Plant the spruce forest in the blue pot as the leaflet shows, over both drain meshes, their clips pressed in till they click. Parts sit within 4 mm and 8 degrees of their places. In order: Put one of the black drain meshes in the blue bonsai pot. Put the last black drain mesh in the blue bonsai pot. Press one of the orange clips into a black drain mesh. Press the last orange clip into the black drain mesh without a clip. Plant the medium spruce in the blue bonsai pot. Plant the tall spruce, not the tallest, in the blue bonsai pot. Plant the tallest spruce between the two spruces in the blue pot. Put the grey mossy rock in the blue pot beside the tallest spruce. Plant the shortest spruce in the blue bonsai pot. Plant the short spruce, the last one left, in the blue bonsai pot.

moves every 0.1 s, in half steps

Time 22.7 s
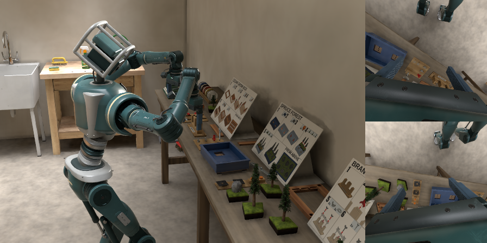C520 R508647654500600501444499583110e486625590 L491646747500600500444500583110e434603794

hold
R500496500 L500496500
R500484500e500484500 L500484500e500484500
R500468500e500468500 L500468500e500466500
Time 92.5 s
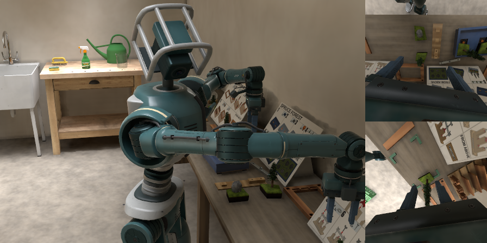C520 R604652480500600500599500484045e529592472 L570642638500600500503500600110e539608703

R470488425500502500500
R467486413
R472486424
R480488447
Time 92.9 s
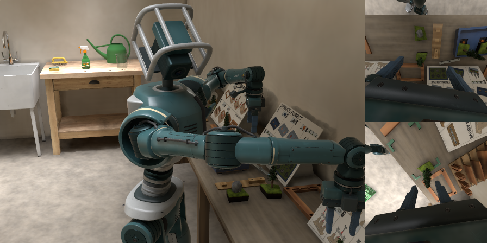C520 R597649464500600501599500484045e522592466 L570642637500600500503500600110e540608703

R492492475
R497496490
hold
hold
R506518503
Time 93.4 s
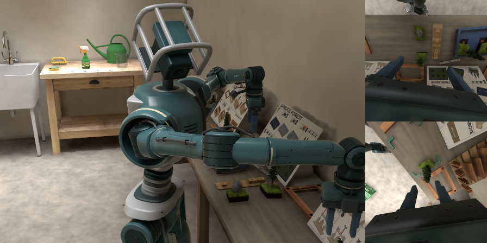C520 R596649462500600500599500483045e521592465 L570642638500600500503500600110e540608703

R512536505500498500500
R512552505
R508554502500498500500
R503558501
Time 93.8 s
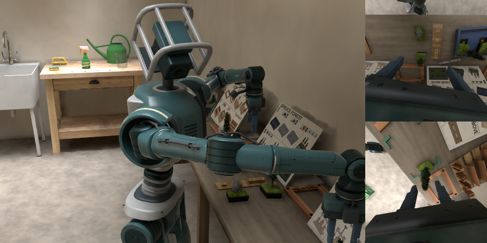C520 R599658463500600500599500485045e524596465 L570642638500600500503500600110e540608703

R500556500
R500550500
R500538500
R500522500
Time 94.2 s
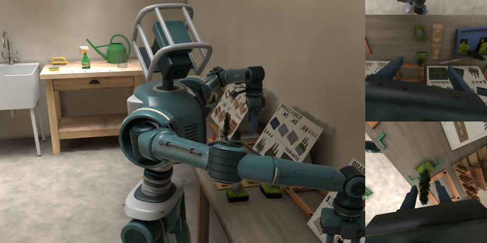C520 R599667463500600500599500485045e524601465 L570642638500600500503500600110e540608703

hold
hold
R503498501500500500460
R503498501500500500460
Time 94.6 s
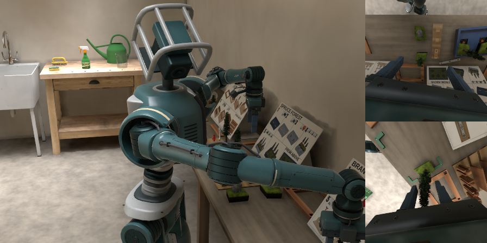C520 R598669463500600500599500485045e525602465 L570642638500600500503500600110e540608703

R500500500500500500460
R498500501500500500465
hold
hold
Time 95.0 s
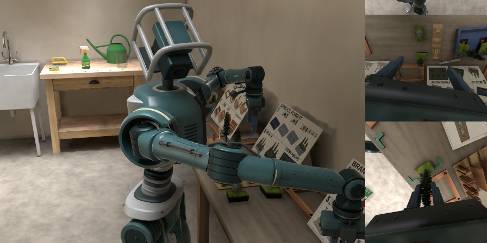C520 R599669463500600500599500485025e524602465 L570642638500600500503500600110e540608703

R500498500
R500484500
R500464500e499476503
R497436502500506500500
R488418507500512500500
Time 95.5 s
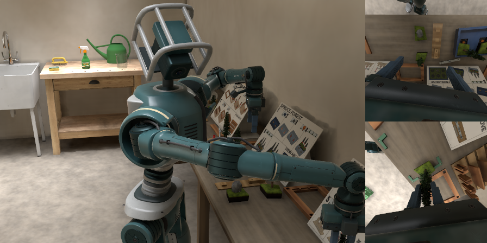C520 R598662463500600500599500483024e524597465 L570642637500600500503500600110e540608703

R476406514499522498500
R463408517499530498500
R449422520500534500500
R441440526501534502500
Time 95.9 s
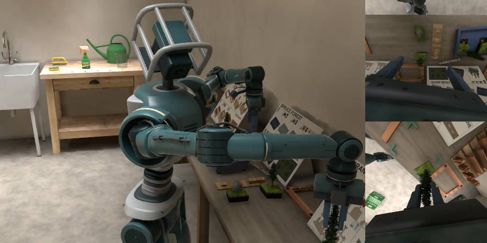C520 R591644467501600500594499465024e516588462 L570642638500600500503500600110e539608703

R444452526501532502500
R455460526500526500500
R467468522500520500500
R480478517500512500500
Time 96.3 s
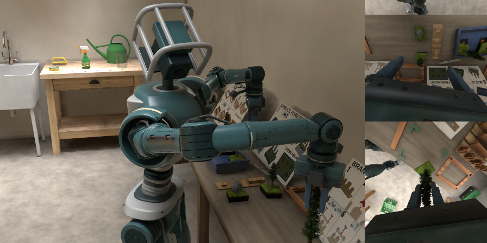C520 R582636472500600500585500447024e507583458 L570642638500600500503500600110e539608703

R489488509500506500500
hold
hold
hold
B500501501
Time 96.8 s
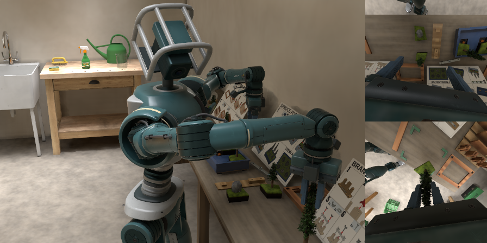C520 R580634473500600500583500445024e506583458 L570642637500600500503500600110e539608703

B498503502
B497505504
B495508506
B494511508
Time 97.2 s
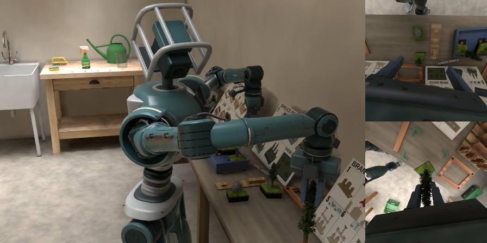C520 R581634476500600500584500446024e507583460 L569642641500600500502500600110e538608706

B492515510
B490517512
B488520514
B487522515
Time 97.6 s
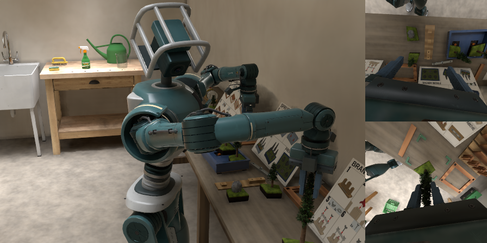C520 R583634488500600500586500449024e510583469 L565642652500600500498500600110e532608716

B486524517
B484526519
B483528520
B482531521
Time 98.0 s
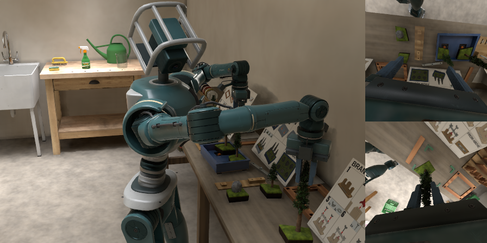C520 R585634503500600500588500453024e513583483 L560642666500600500494500600110e522608731

B481533523
B480534525
B479535526
B478537527
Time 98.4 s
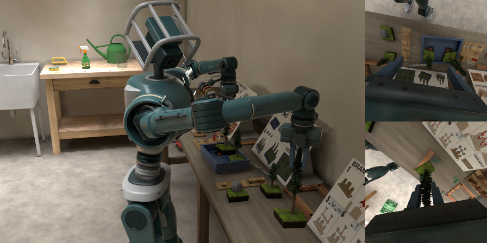C520 R587634530500600500592500460024e516583502 L549642690500600500486500599110e507608749

B477538527
B476539528
B476540528
B476541529
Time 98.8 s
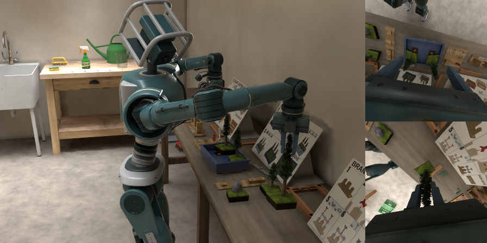C520 R586634554500600500594500466024e518583524 L537642711500600500479500598110e489608770

B476540529
B475540529
B475541529
B476540528
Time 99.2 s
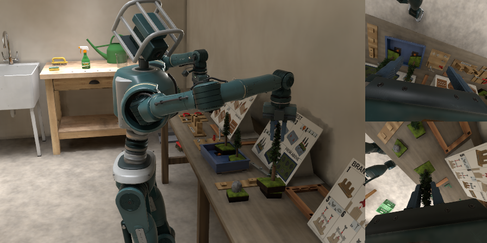C520 R583634586500600500597500476024e518583547 L519642738500600500470500595110e468608789

B477539528
B477539528
B477538528
B477537527
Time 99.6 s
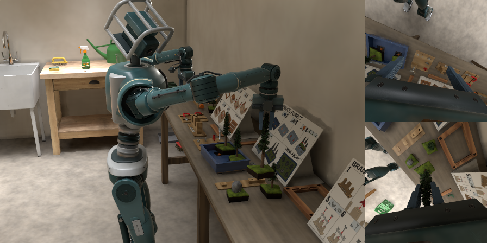C520 R578634613500600500599500484024e516583569 L501642759500600500462500592110e447608806

B478535525
B480534524
B481533523
B482531522
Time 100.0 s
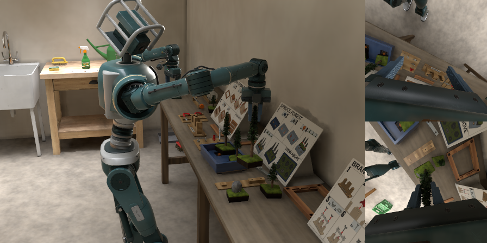C520 R571634636500600500600500491024e513583588 L485642777500600500455500589110e427608820

B483529520
B484526519
B486524517
B487522516
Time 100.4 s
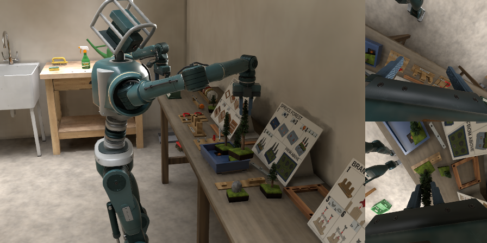C520 R565634654500600500600500496024e510583603 L471642790500600500450500587110e411608829

B489520514
B490517512
B492514510
B494511508
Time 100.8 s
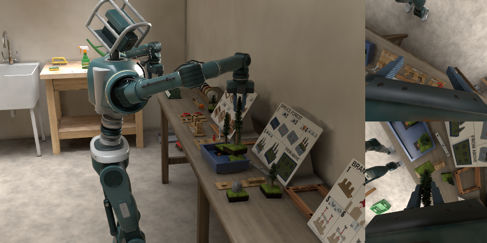C520 R561634666500600500600500500024e507583613 L461642798500600500447500585110e400608835

B496508506
B497505504
hold
hold
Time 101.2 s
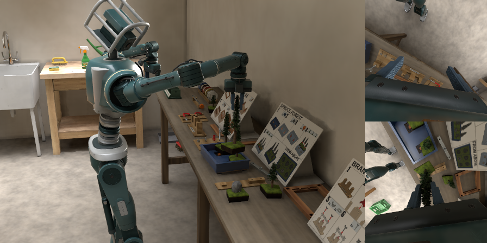C520 R559634670500600500600500501024e507583616 L458642800500600500446500584110e396608837

hold
hold
hold
R484494512500502500500
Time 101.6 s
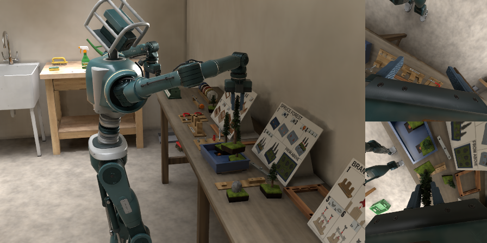C520 R559634670500600500600500501024e507583616 L458642800500600500446500584110e396608837

R469492525500504500500
R449488544500508500500
R436484561500508500500
R432482577500508500500
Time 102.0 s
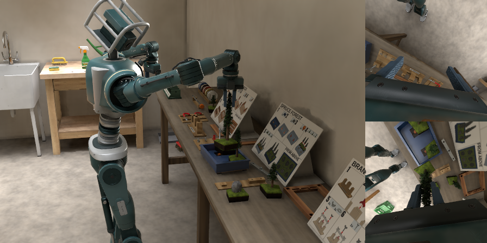C520 R550632678501600500600499497024e506580617 L458642800500600500446500584110e396608837

R435482587500508500500
R445486592500506500500e511470558
R460488591500504500500e512472567
R489494581500504500500e515484573
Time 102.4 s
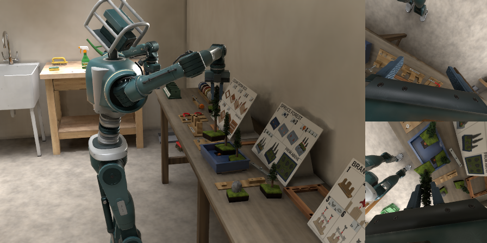C520 R539629695501600500600499493024e508575628 L458642800500600500446500584110e396608837

R519500572500504500500
R555510558500504500500
R581520547500504500500
R586540535502504499500
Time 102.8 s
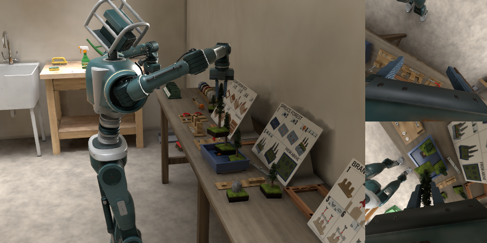C520 R548631710500600500599500489024e513577644 L458642800500600500446500584110e396608837

R578556526502504499500
R555568514
R532570507
R514560501
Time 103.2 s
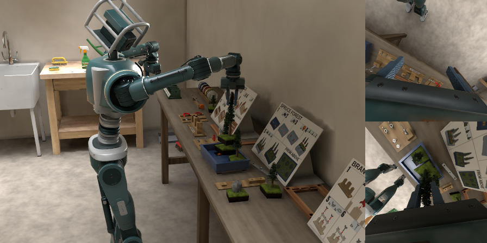C520 R560644714500600501599500487024e517586652 L458642800500600500446500584110e396608837

R504542500
R502520499
R499506498
hold
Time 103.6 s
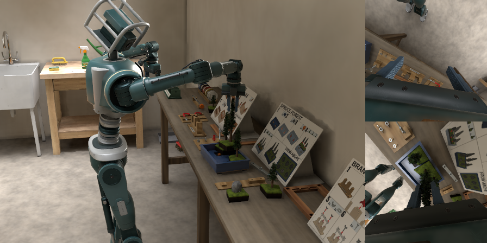C520 R560650714500600500599500487024e517589652 L458642800500600500446500584110e396608837

hold
R502510499
R504520500
R503526498
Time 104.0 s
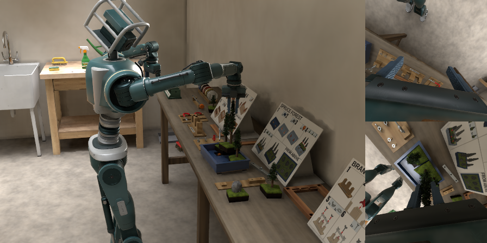C520 R561653714500600501599500487024e518590652 L458642800500600500446500584110e396608837

R502524499e502504503
R500526500
R498526501
R498528501
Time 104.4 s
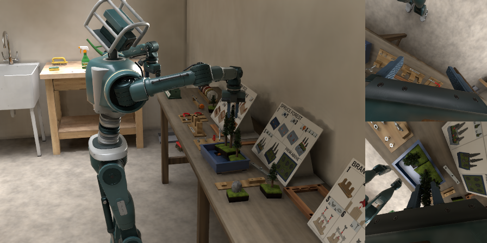C520 R561659714500600500599500487024e518592653 L458642800500600500446500584110e396608837

R500526500
R500520500
R499514498
R500506500
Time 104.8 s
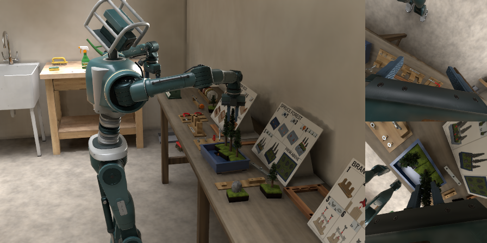C520 R561663714500600500599500487024e519594653 L458642800500600500446500584110e396608837

R500502500
hold
hold
R500500500
hold
hold
hold
R500498500
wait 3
R500500500500500500515
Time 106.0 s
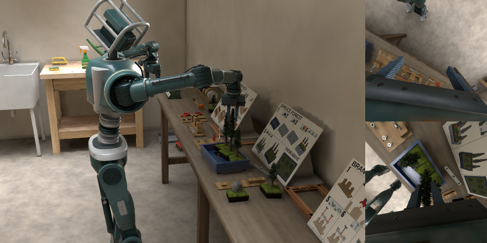C520 R561663714500600500599500487024e519594653 L458642800500600500446500584110e396608837

hold
hold
hold
R500496500
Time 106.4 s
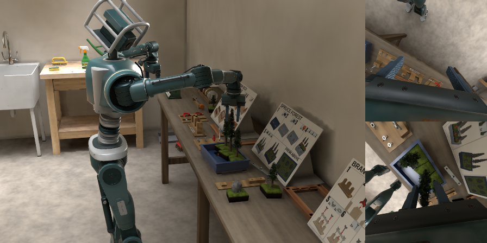C520 R561663714500600500599500487039e519594653 L458642800500600500446500584110e396608837

R500476500
R500456500
R502446499
R500454496
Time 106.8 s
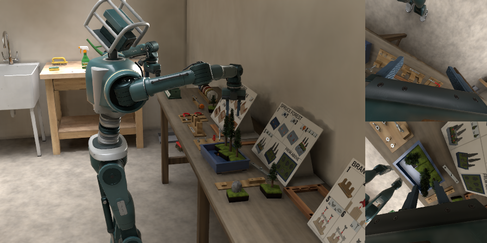C520 R561656714500600501599500487039e518591652 L458642800500600500446500584110e396608837

R500476484502498499500
R498506464504496500523
R498528437507494500500
R497538416512492500500
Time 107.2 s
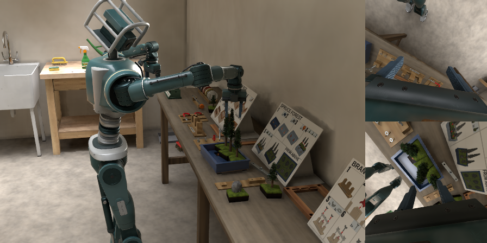C520 R561656704501600504600499491057e518590643 L458642800500600500446500584110e396608837

R495544405513492499500
R494546404513490499500
R493546402512490500500e474526404
R494544404513490502500e465522409
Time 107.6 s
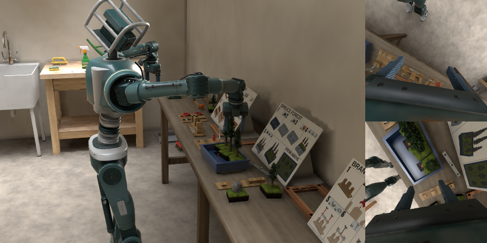C520 R560665684501599514600499498062e513595621 L458642800500600500446500584110e396607837

R492546403513492502500
R492548403513492502500
R493546405513492499500
R494546404513490499500
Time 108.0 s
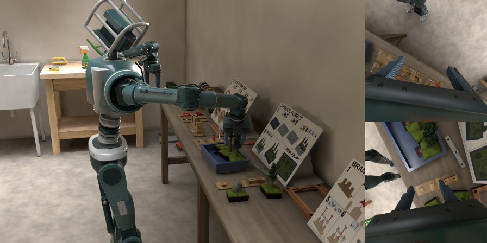C520 R558675663500597523600499504062e505602604 L458642800500600500446500584110e396608837

R496544403513490502500
R496544403513492502500
R496546403513492502500
R496546403514490501500
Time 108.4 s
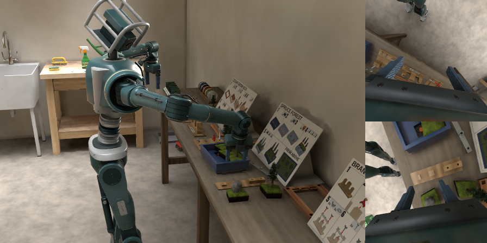C520 R557685642497595532599500510062e495609594 L458642800500600500446500584110e396608837

R497542409515490503500
R499540415513490502500
R499530436510492501500
R500520456505496501500
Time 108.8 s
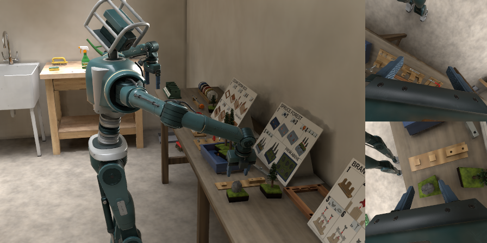C520 R556692626493591540599500517062e492613590 L458642800500600500446500584110e396608837

R501510478503498501500e501498502
R501504495
hold
R500500500
R500504500
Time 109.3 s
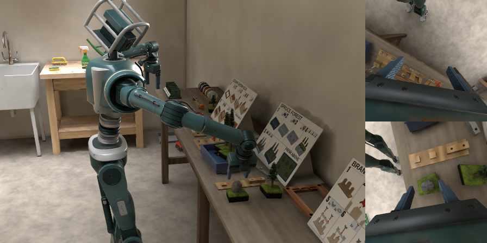C520 R556693624493591540599500517062e492613591 L458642800500600500446500584110e396608837

R503516498
R506532499500498500500
R504544500
R503546501
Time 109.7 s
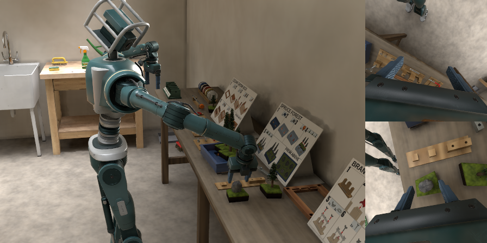C520 R557699624492591540598500518062e494616593 L458642800500600500446500584110e396608837

R502542499
R500532500
R500518500
hold
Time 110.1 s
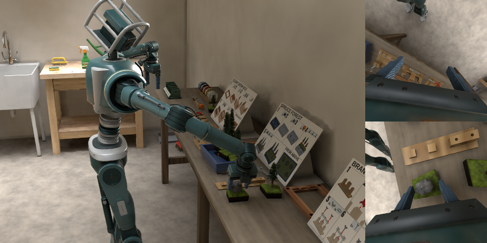C520 R557706624493591540598500518062e496619595 L458642800500600500446500584110e396608837

hold
R500500500500500500460
R500500500500500500460
R500500500500500500460
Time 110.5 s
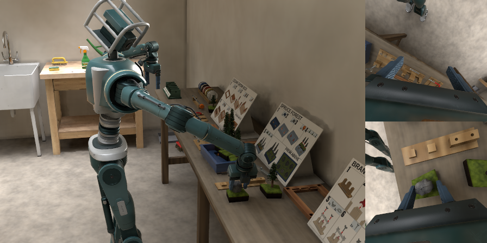C520 R557706624493591540598500518047e496619595 L458642800500600500446500584110e396608837

R500500500500500500460
R500500500500500500460
R500500500500500500490
R500496500500500500490
R500480500500500500490
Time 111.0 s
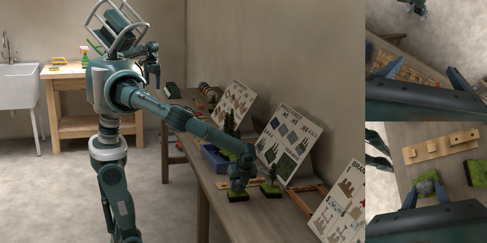C520 R557706624493591540598500518042e496619595 L458642800500600500446500584110e396608837

R500458504500502500500
R495438519500510500500
R491426536500518500500
R485434553500526500500
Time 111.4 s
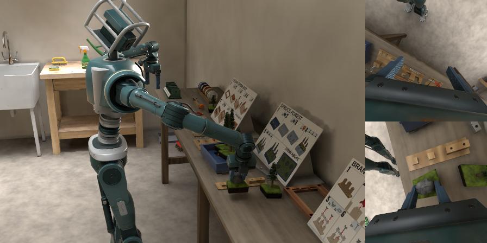C520 R556695628495591540599500511042e492614591 L458642800500600500446500584110e396608837

R484448567500532500500
R481464574500538500500e484480484
R480472577501538502500
R478474578501540502500
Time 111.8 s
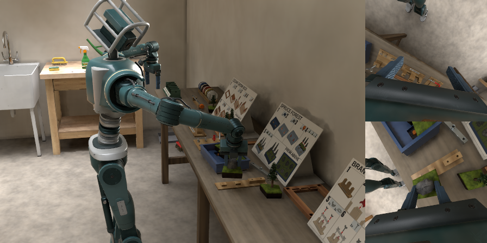C520 R553686643506592540599500486042e488610587 L458642800500600500446500584110e396607837

R477476576500540500500
R477474576500540500500
R476476577501538502500
R477476576503538501500
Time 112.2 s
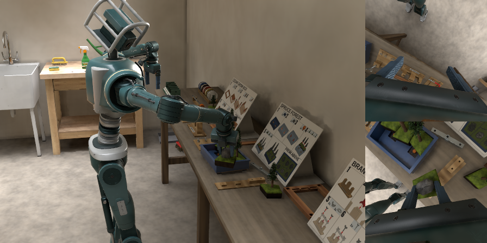C520 R549682657516592537592499462042e489608588 L458642800500600500446500584110e396607837

R476480574500540500500e530482524
R479484575500540500500e538480533
R484492575501538502500e547484544
R486502575501540502500
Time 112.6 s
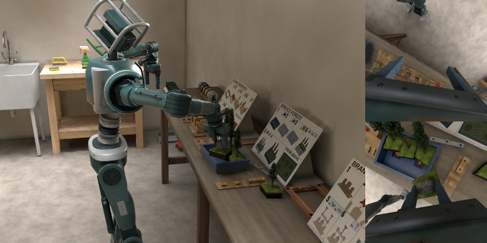C520 R544679675526591531576500435042e497605595 L458642800500600500446500584110e396608837

R491508575500540500500
R492516574500540500500
R498520575502540499500
R501526573502540499500
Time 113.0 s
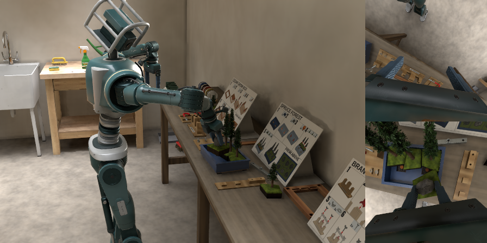C520 R543681690533591523558500418042e509605610 L458642800500600500446500584110e396608837

R502528571500538500500e547516595
R502524563500534500500
R500520551500526500500
R499514538500520500500
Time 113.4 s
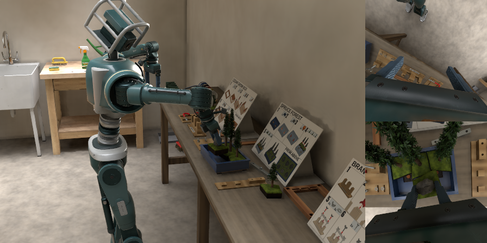C520 R543687704538591514535500406042e517609628 L458642800500600500446500584110e396608837

R499508526500514500500
hold
R499500503502502499500
hold
